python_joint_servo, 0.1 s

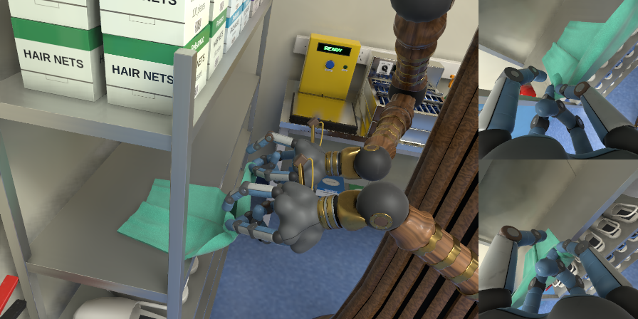R joints -21 -52 -6 141 -74 -80 -93, 301 -397 1041, 54 -77 -34, -20 28 -94, 0, tips 0 -45 179, 9 0 177, 0 -26 113, -10 0 179. L joints -80 -7 31 123 11 -60 84, 472 -233 1047, 46 -71 -53, -84 -54 0, 0, tips 0 5 176, 44 0 179, 9 -10 183, 26 0 114. Torso joints 518. Camera 857 203 1571, -54 -65 -54, -81 57 12
right.servo_j([-0.371, -0.904, -0.098, 2.456, -1.296, -1.394, -1.617])
right.gripper.move(0.000)
right.move_thumb(0.000, -0.045, 0.179)
right.move_index(0.009, 0.000, 0.177)
right.move_middle(0.000, -0.026, 0.113)
right.move_ring(-0.010, 0.000, 0.179)
left.servo_j([-1.394, -0.130, 0.544, 2.155, 0.186, -1.041, 1.458])
left.gripper.move(0.000)
left.move_thumb(0.000, 0.005, 0.176)
left.move_index(0.044, 0.000, 0.179)
left.move_middle(0.009, -0.010, 0.183)
left.move_ring(0.026, 0.000, 0.114)
torso.move(0.518)

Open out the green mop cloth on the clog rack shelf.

right.servo_j([-0.368, -0.904, -0.100, 2.453, -1.298, -1.391, -1.615])
right.move_index(0.004, 0.000, 0.174)
right.move_middle(0.000, -0.026, 0.114)
right.move_ring(-0.005, 0.000, 0.176)
left.servo_j([-1.408, -0.133, 0.554, 2.153, 0.186, -1.036, 1.461])
left.move_thumb(0.000, 0.002, 0.175)
left.move_middle(0.007, -0.004, 0.180)
left.move_ring(0.025, 0.000, 0.114)
torso.move(0.523)
